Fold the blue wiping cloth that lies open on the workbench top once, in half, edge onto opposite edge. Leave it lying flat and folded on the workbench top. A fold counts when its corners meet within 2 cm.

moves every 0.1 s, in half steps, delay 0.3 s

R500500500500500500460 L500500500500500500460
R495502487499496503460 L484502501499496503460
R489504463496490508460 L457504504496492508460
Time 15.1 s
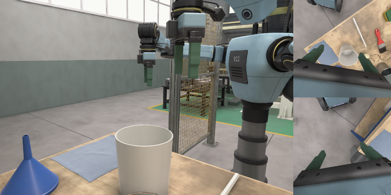C511 R502527471500600499511499401110e531488538 L524510374500600500511500401110e593466350

R481506441492484513460 L428510506493486511500
R476508426490478518460 L405516508493482515460
R474512420488476521470 L396522511491480518460e437492545
R476516419488476521500 L395528509490478518460e437496550
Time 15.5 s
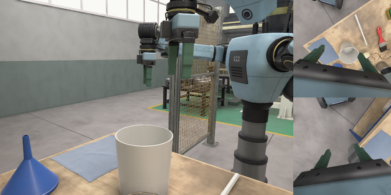C511 R500528464495600496517497402060e531488533 L516511375496600497517498402092e588465353

R477520423488474521500 L397534508488476521467e437504550
R477524428488474521500 L399540508488476521500
R479526433488474521500 L401546507488476521500
R480530437488476521500 L405554508488474521500
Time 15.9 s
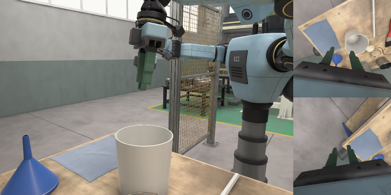C511 R495530449483598488533494406030e532489525 L496516376486598490531495405041e577465361

R483534440488476519500 L411560506487474524500
R485538446488474519500 L417564504487474524500
R485542452486474522500 L427570502487474524500e454542556
R487546458486474522500 L436574503487474524500e457554553
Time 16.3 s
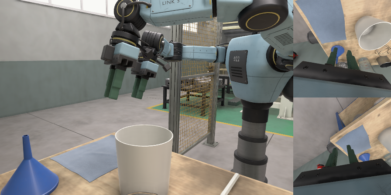C511 R490537434471592474553493416030e533494516 L474528378473593476551493414030e561472375

R491552463488474521500 L446578502487472524500
R493556467488476521500 L453584499487472524500
R493558475490478518500 L465580497488476521500
R495558485491480516500 L476576498490480518500e482568540
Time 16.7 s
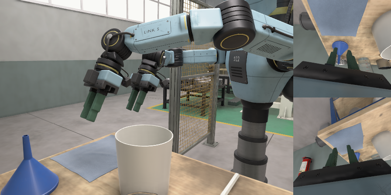C511 R487546425465585462567495426030e534500516 L461541379466586463566494425030e553480384

R497552491493486511500 L487564498492486513500e490562531
R501544496 L493554498e495546523
R499530498 L497532499499498503500
L500514500
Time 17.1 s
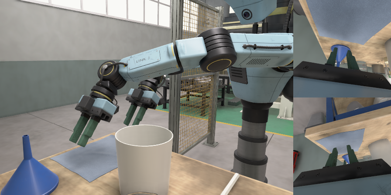C511 R486559420461577450579500439030e535511517 L454559378461577450579499438030e547498397

hold
hold
hold
R499510503 L497510497500498500500
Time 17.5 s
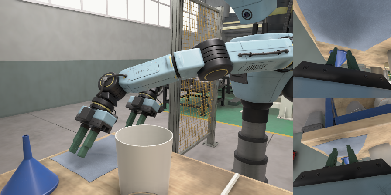C511 R486563420461577449579500439030e535513517 L454563378461577449579500439030e547501399

R495524504 L494528494500496500500
R493532505 L494538494502496499500
R494530502498500501500 L494532496502496499500
R498518501 L499522496
R501508502 L503514501
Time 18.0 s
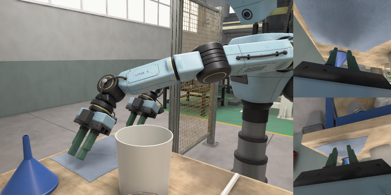C511 R485566421461577450579500439030e536515516 L453567377462577449580500440030e546508405

R500506500
L503514501
hold
hold
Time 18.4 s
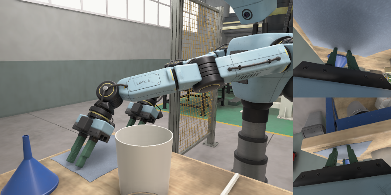C511 R485569421460576449579500439030e536516516 L452569377462576448581500441030e546512412

hold
R500508500
hold
L503512501
R500510500
L502512499502500499500
hold
hold
R500510500501500497493 L503512501502500499493
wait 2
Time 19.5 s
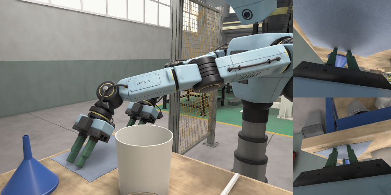C511 R485569421460576448579500439030e536516517 L452569377462576448581500441030e546512412

R498510501502500499493 L502510499502500499493
hold
R498510501501500497493 L501512502502500499494
hold
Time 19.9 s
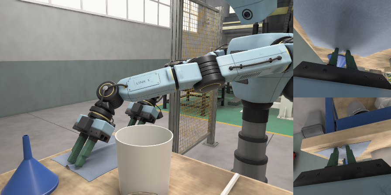C511 R485569421460576448579500439024e536516517 L452569377462576448581500441023e546511409

R500510500502500499497 L501510502501500497496
hold
R498510501502500499497 L499510503502500499497
hold
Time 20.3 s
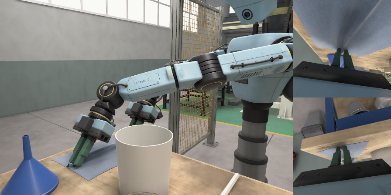C511 R485569421460576448579499439005e536517517 L453569376462576447581500442005e546511408

L500512500
hold
hold
R498492501501502497504 L499492503504502501504
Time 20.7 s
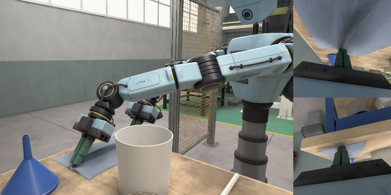C511 R485569421460576448579500439002e536516516 L453569377462576448581500442002e546511410

R496474501 L497472503506502504500
R492454503502500499500 L494448502508500512500
R488440508 L491436512515500518500
R477432519 L481432519519500523500
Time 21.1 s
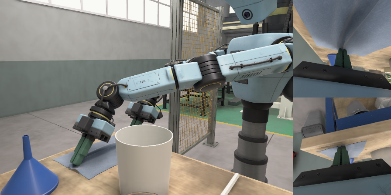C511 R484568421460576449579499438002e536515517 L452568377461577449581502441002e546506403

R466432525 L472438523522500526500
R458436532 L465446527523500528500
R450446539 L462454530523500528500e504480492
R447460542 L460464531521500529500
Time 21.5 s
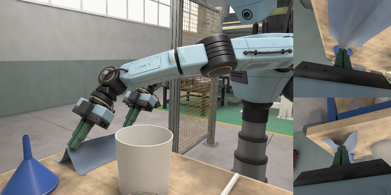C511 R481555423460577449579500439002e533508519 L449555380450576457579520443002e548495392

R447472542 L459472533521500529500
R455484535 L460482531520500527500
R468494524e499488504 L464486530519500525500
R483500512e498482501 L470494523515500520500
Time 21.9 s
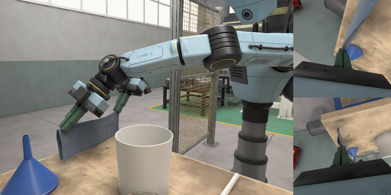C511 R470545432461576449579500439002e532503523 L441546386435570469573545448002e549493391

R493500505e501490502 L478498516512500515500
L488500508
R500500500
hold
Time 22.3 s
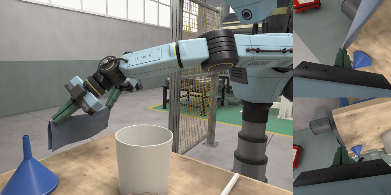C511 R465543436460576449579500439002e532501523 L434544392424561478564562455002e548496394

L500500500
hold
hold
R511510494503500503500 L510508492497500497500
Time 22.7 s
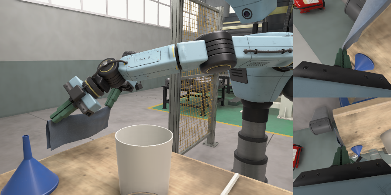C511 R464543436461576449579500439002e532501523 L433543393423560479563564456002e548496394

R522520484505500507500 L522518484493500492500
R534530475505500509500 L531530474489500487500
R539538472508500512500 L539538472487500481500
R544544470511500513500 L544546470484500478500
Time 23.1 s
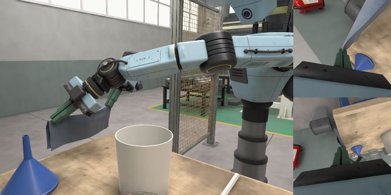C511 R466545435459577450579502439002e532501523 L434545392424561477564562455002e548496392

R548546466511500513500 L548548466484500478500
R548546466509500514500 L549548464484500478500
R548546466510500516500 L551548463483500476500
R548544466512500515500 L549544466482500479500
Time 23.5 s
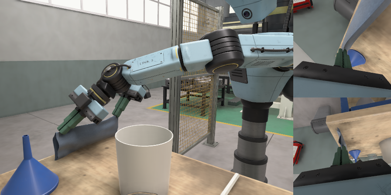C511 R475553429453576455578513439002e533503520 L443553386433568471571548449002e550496387

R548540466511500513500 L546538467483500481500e504496488
R543532470508500512500 L538530470485500482500
R534524475506500511500 L532522476490500484500
R526516483505500507500 L524516483494500489500e506508487
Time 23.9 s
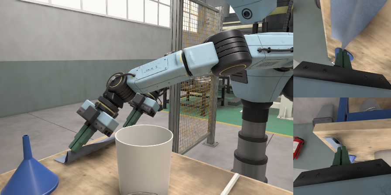C511 R485562422445573461576526441002e535506512 L453563378444573462577530444002e552496383

R517510488503500503500 L517510488496500495500
R508504493
R502500499500500500514 L502498499500500500514
hold
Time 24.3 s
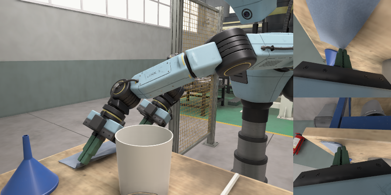C511 R491567417440571464574533442002e537509507 L460568373451576457579518442002e553497380

hold
hold
hold
hold
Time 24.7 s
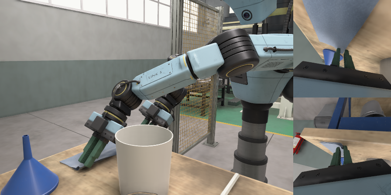C511 R492567416440571464574534442016e537509507 L460567373451576456579518442016e554497380

R508486504 L506486506
R514470510500500500540 L512470511500500500540
R517448511501500502540 L512446511500500500540
R513432508500500500540 L512430509500500500540
R505416502 L506414504500500500529
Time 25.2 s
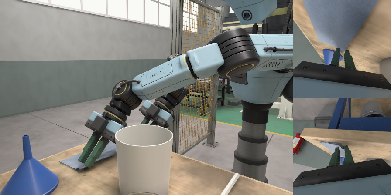C511 R493566417440571464574534442016e536507509 L461566374451576456579518442016e554494378

R500410500 L501410502
R499420498 L498420501
R497438499 L499438498
R497466499 L499466498
